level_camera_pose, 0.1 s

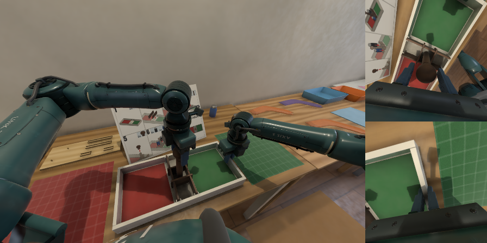R 204 465 329, 0 100 0, 95 0 32, 10. L -12 334 255, 0 100 0, 50 0 -87, 58. Base. Camera 501, 0 61 79, 100 0 0
R551616332500600500595500532010 L497584314500600500550500413058 B500500500

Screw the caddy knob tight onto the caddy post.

R551616332500600500595500532000 L497583314500600500584500446058
